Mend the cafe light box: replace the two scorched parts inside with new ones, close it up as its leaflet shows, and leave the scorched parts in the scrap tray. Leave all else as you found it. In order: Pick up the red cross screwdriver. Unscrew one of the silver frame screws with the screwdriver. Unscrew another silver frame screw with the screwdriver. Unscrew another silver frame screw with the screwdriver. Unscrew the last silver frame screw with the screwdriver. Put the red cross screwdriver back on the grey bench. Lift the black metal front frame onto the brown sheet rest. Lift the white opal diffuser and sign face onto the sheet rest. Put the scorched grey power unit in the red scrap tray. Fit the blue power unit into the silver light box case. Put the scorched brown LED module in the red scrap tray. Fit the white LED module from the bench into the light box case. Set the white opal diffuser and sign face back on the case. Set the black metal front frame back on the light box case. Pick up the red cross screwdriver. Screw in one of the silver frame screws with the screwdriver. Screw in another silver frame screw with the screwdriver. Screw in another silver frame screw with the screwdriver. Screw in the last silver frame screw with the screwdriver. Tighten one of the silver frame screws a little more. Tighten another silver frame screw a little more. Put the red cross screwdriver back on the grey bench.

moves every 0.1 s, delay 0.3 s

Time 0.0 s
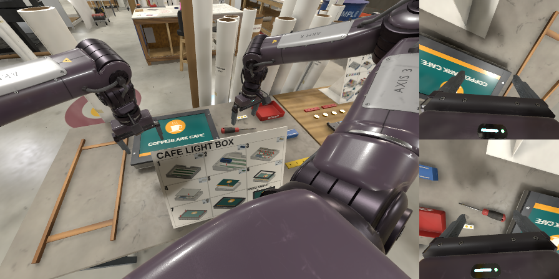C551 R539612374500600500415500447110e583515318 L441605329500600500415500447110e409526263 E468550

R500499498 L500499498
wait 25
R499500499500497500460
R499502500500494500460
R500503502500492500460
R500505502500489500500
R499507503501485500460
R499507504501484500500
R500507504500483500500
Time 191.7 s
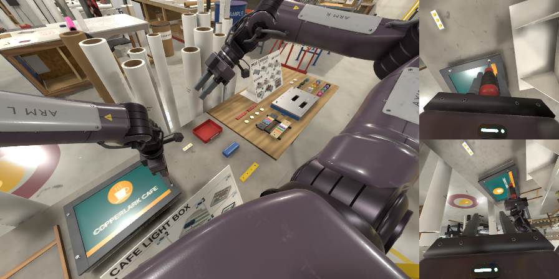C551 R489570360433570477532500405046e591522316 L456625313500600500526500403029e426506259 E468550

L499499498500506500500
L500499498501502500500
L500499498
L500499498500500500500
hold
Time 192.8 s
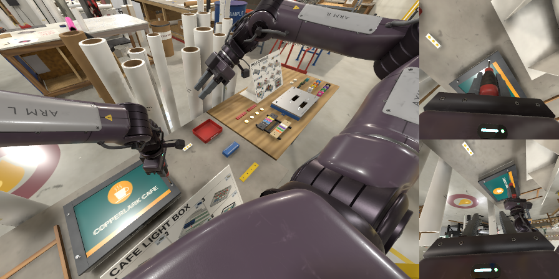C551 R489570360433570477532500405046e591522316 L456625313500600500505500400029e426506259 E468550

L499503498
L499503498e497506504
Le494508504
L499501499500496500500e492510503
L499501499500490500500
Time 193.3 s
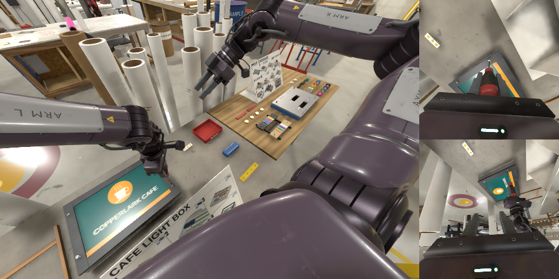C551 R489570360433570477532500405046e591522316 L456627313500600500505500400029e425508260 E468550

L499501498501483500500
L500501498501476500500
L500501499500468500500
L500501499500461500500
L500501499500455500500
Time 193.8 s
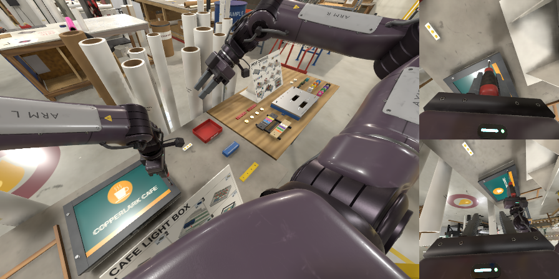C551 R489569360433570477532500405046e591522316 L456626313500600500529500404029e421511261 E468550

L500501499500450500500
L499501499501448500500
L499500498501448500500
L499500499501448500500e491514503
L499500499500448500500
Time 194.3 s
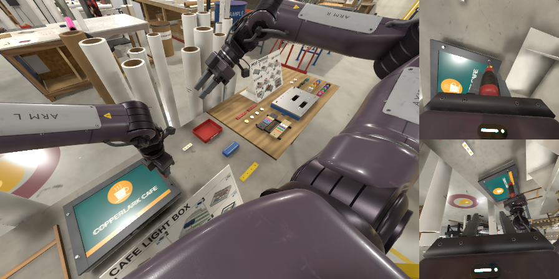C551 R489569360433570477532500405046e591522316 L456626314500600500591500459029e415518262 E468550

L499500499500448500500
L499500499501448500500
L499500499501449500500e497510502
L499500500500449500500
L499500500500448500500e498511503
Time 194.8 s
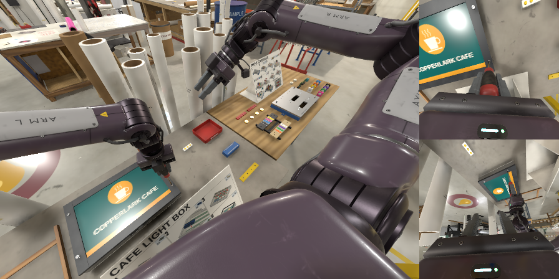C551 R489570360433570477532500405046e591522316 L456627313500600500584500554029e409527263 E468550

L499500499501448500500
L499500499501449500500e497510501
L499500499501449500500e500504501
L499500499501449501500e502498501
L499500499501449501500e502499502
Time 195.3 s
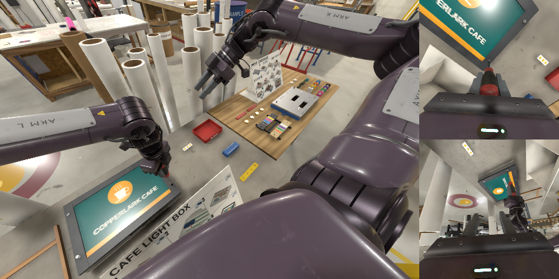C551 R489570360433570477532500405046e591522316 L455626314501600500502500600029e407532263 E468550

L499500499500448501500e502499501
L499500499500449500500
L499500498501453501500e502500501
L499500498501458501500e503496501
L499500499501465501500
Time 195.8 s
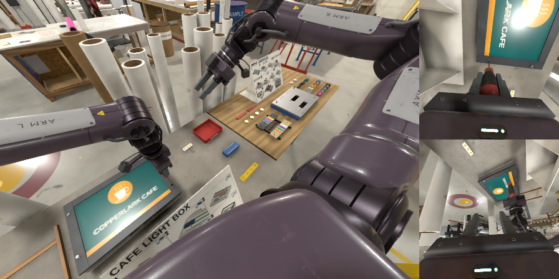C551 R489570360433570477532500405046e591522316 L455626314501600500418501558029e406532263 E468550

L499500499501472501500
L498500499501481500500
L498500498501488500500
L499500498501494501500
hold
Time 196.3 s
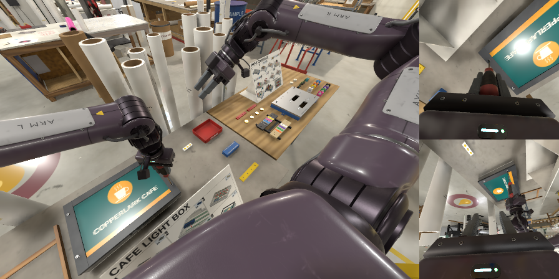C551 R489569360433570477532500405046e591522316 L455626313501600500400501501029e405533263 E468550

L499500499500500501500
hold
hold
L499498498
L499495498
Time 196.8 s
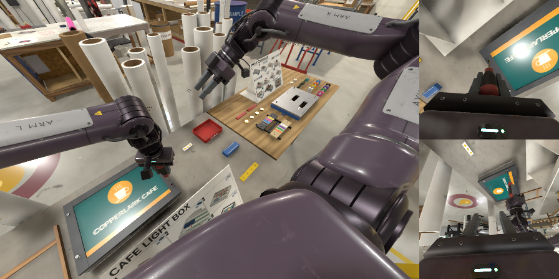C551 R489570360433570477532500405046e591522316 L455626313501600500400501495029e405534263 E468550

L499493499e505491501
L500493499e506487501
L501496498500504500500e506488500
L500498498500510500500
L500499498500517500500
L499499499500524500500
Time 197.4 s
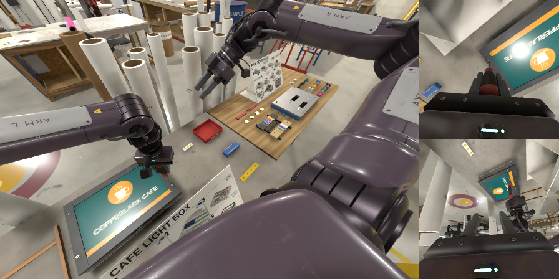C551 R489570360433570477532500405046e591522316 L455625313500600500400500498029e407530262 E468550

L499500498500531500500e506491500
L500499499501538500500
L500498499501545500500
L500499499500549500500
L501499499500551500500
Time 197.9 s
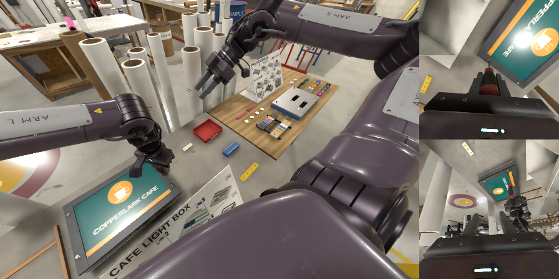C551 R489569360433570477532500405046e591522316 L455624313500600500408500540029e409525262 E468550

L500499499500551500500
L500499498500551500500
L500499498501551500500e512486500
L501499498501552500500
L501498498501552500500
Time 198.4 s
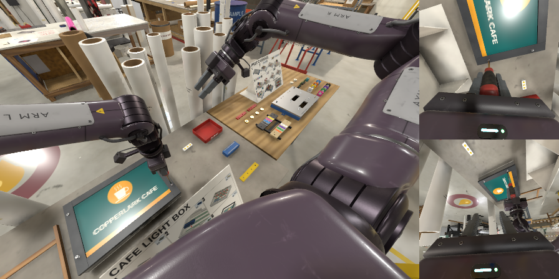C551 R489569360433570477532500405046e591522316 L455624314500600500479500598029e413519261 E468550

L500499498500551500500
L500499498500551501500e516487500
L499499498501551500500
L499499498501551500500
L499499498500551500500e517489499
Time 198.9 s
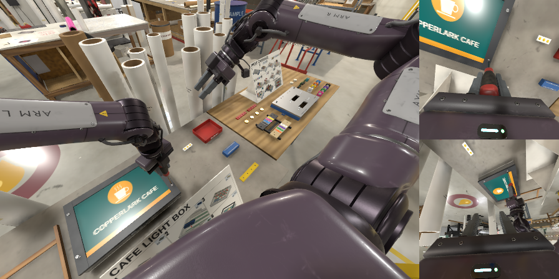C551 R489570360433570477532500405046e591522316 L456624314500600500569500572029e420512261 E468550

L499499498500552500500
L500499498500551500500e505498501
L501499498500551500500e497504503
L499499498500551500500e501502502
L499500497501551500500e502501501
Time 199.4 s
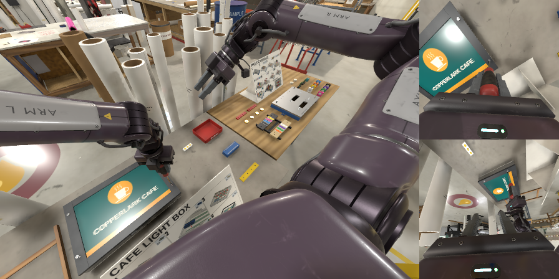C551 R489570360433570477532500405046e591522316 L455624314500600500598500482029e426506259 E468550

L500499497501547500500e500502501
L500499498500542500500e500503502
L500499498500535500500
L500499498500528500500e502501502
L499499499500519500500e497504503
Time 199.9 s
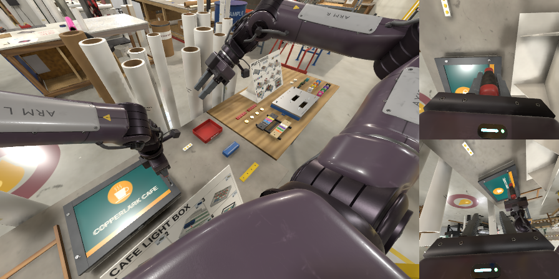C551 R489570360433570477532500405046e591522316 L456624313500600500545500410029e425506259 E468550

L499499499500512500500
L500499498500506500500
L500499498
hold
hold
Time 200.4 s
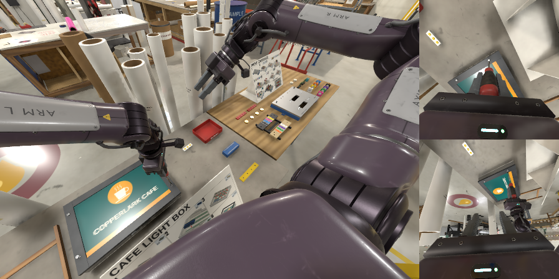C551 R489570360433570477532500405046e591522316 L456624313500600500505500400029e425506259 E468550

L500500498
L499501498
L499503498
L500504499
L500503499
L499502498
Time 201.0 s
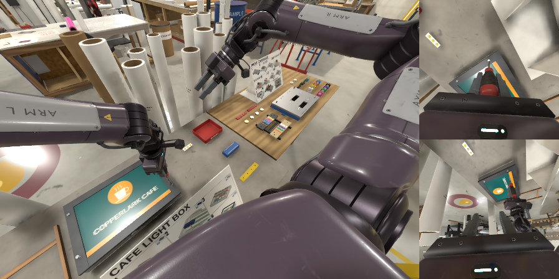C551 R489570360433570477532500405046e591522316 L456625313500600500505500400029e425507259 E468550

L499502498501501500500
L499502498500500500500
L499502498500496500500
L500502498500490500500
L500502498500483501500
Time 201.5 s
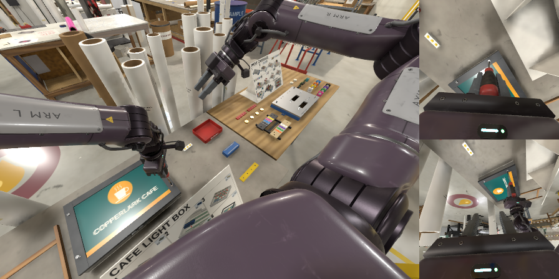C551 R489570360433570477532500405046e591522316 L456627313500600500505500400029e425508260 E468550

L500502498500477500500
L499502498500468500500
L499502498500461500500
L499502499500454500500
L499502499500450500500
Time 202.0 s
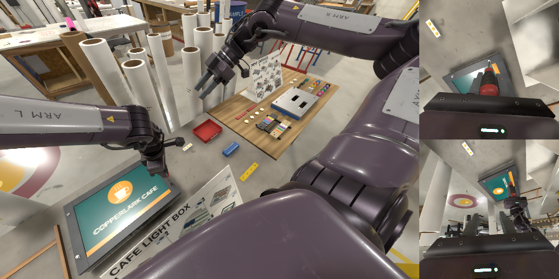C551 R489570360433570477532500405046e591522316 L456627313500600500541500409029e422511261 E468550

L499502499500448499500
L499502498501448500500
L500502498500448500500e491516504
L500502499500448500500
L500502499500448500500
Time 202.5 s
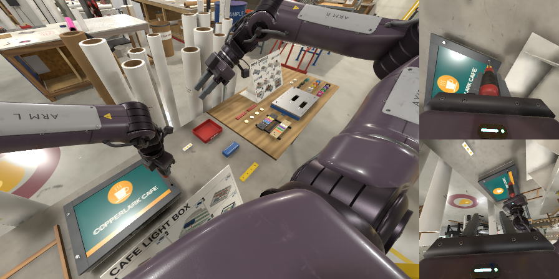C551 R489570360433570477532500405046e591522316 L456627314500600500597500477029e414518262 E468550

L499502499501448499500
L499502499501447499500e492515501
L499502499501448499500
L499502499500448500500
L499502500500448500500
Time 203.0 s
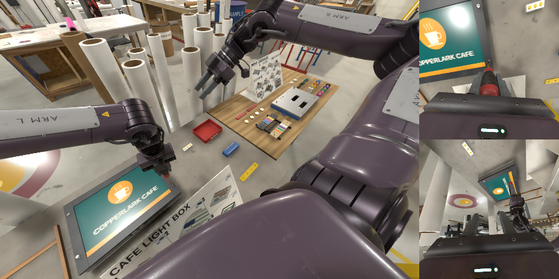C551 R489570360433570477532500405046e591523316 L456627314500600500579500561029e410526263 E468550

L499502499500448500500e496511502
L499502499501447500500e499502501
L499502498501447500500
L499502498501448500500e500502500
L499502499501448500500e501501500
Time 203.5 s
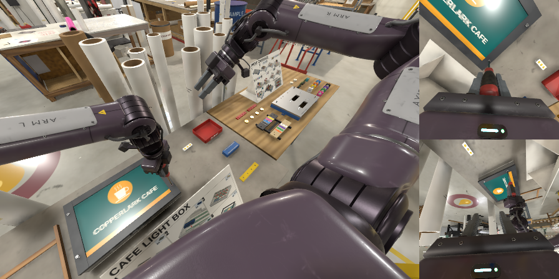C551 R489570360433570477532500405046e591522316 L456627314500600500493500600029e407531263 E468550

L499502499500449500500e502499501
L499502499500452500500
L499501498501457500500e499505501
L499501498501464500500e502498500
L499502499501472500500
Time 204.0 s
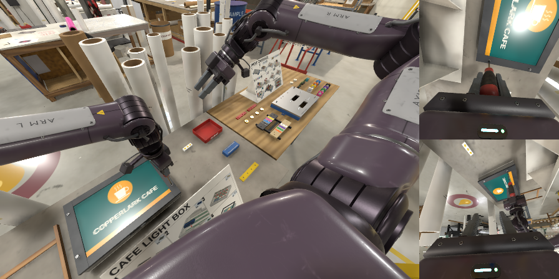C551 R489570360433570477532500405046e591522316 L455626314500600500410500543029e407532263 E468550

L499502499501480501500e502501502
L499502499501487500500
L498502499500493500500
hold
hold
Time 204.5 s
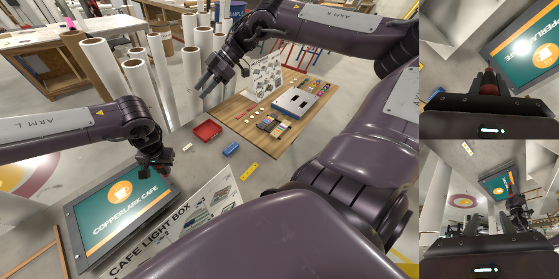C551 R489569360433570477532500405046e591522316 L456626314500600500400500499029e406531263 E468550

L499502498501500501500
hold
hold
L499500499
L498498499
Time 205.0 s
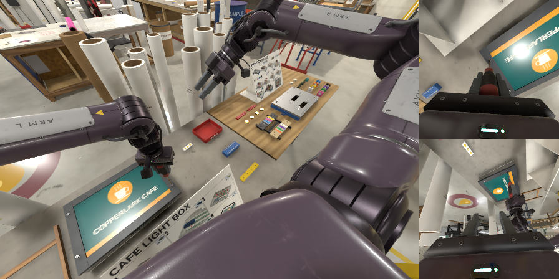C551 R489569360433570477532500405046e591522316 L455626313500600500400500495029e406532263 E468550

L499495499
L499493498501501501500
L500494498501504501500
L500497498500509500500
L500499498500517500500
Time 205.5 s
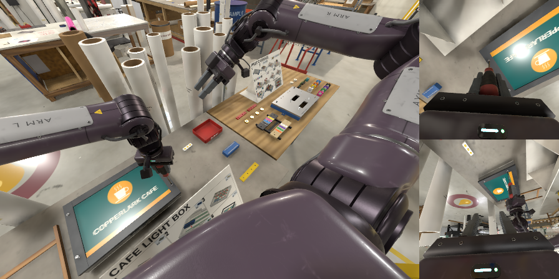C551 R489569360433570477532500405046e591522315 L455625313500600500400500496029e407531262 E468550

L500499499500524500500
L500499499500531500500e506491501
L500499499500538500500
L501499498500545500500
L500499498500549500500e509487500
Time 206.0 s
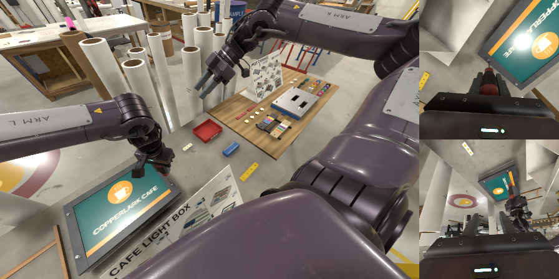C551 R489570360433570477532500405046e591522316 L455624313500600500406500533029e408528262 E468550

L500499499501551500500
L500499499501551500500
L500500498500551500500e512486500
L500500498500551500500
L501499498501552500500
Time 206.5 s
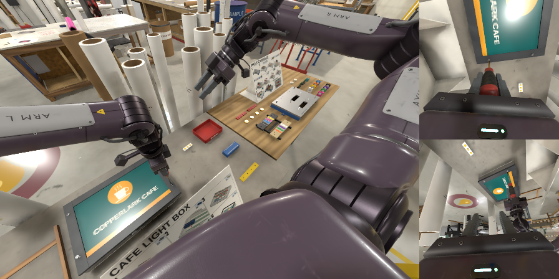C551 R489570360433570477532500405046e591522316 L456624314500600501469499595029e412521262 E468550

L500499498500552500500
L500499498500551501500e515486500
L500499498501551500500
L500499498501551500500
L499499498500551500500e517488499
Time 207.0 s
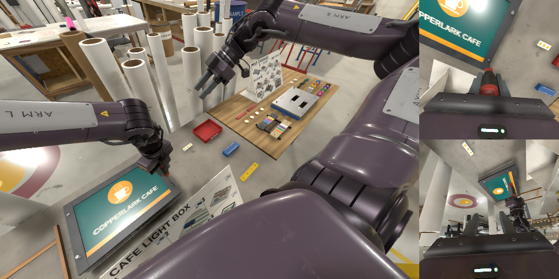C551 R489570360433570477532500405046e591522316 L456625314500600500562500578029e418513261 E468550

L499499498500551500500
L500499498500551500500e509495500
L499499497500551500500e505498500
L499499498501552500500e503500501
L500499498501552500500e499502502
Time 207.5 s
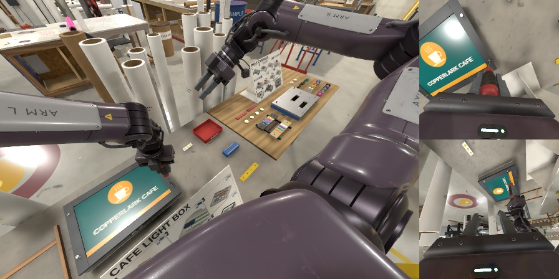C551 R489570360433570477532500405046e591522316 L456625314500600500600500492029e425507260 E468550

L500498498500550500500e501501502
L499499498500547500500e502502502
L499499499500542500500e500503502
L499499498500535500500e499504502
L499499498500528500500
